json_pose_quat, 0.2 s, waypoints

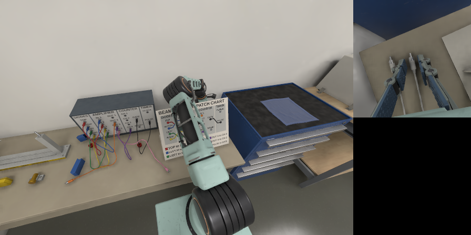R 621 -283 24, -5 -36 -93, -99 14 0, 28. Base. Head -14 46. Camera -3 116 706, 68 -17 -72, -25 -97 0
{"arm": {"position": [0.621, -0.283, 0.024], "rotation": [0.137, 0.645, -0.742, 0.123], "gripper": 0.028}, "base": [0.000, 0.000, 0.000], "head": [-0.248, 0.800]}

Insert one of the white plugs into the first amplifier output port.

{"arm": {"position": [0.621, -0.283, 0.028], "rotation": [0.140, 0.647, -0.740, 0.124]}, "head": [-0.248, 0.785]}
